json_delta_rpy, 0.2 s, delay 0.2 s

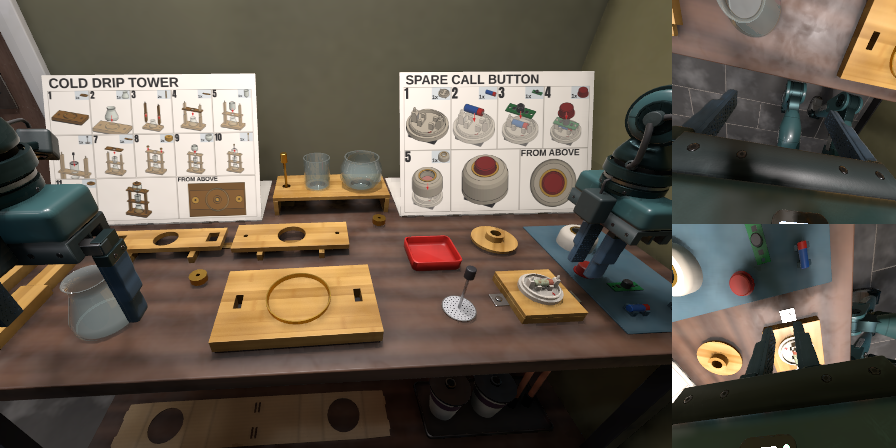R 445 -382 68, 0 -1 -100, -100 0 0, 24. L 330 240 132, 0 0 -100, 0 -100 0, 110. Base. Camera 118 -4 364, 83 -4 -56, -4 -100 0

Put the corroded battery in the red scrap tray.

{"right": {"position": {"x": -2.5, "y": 19.5, "z": -0.3}}}
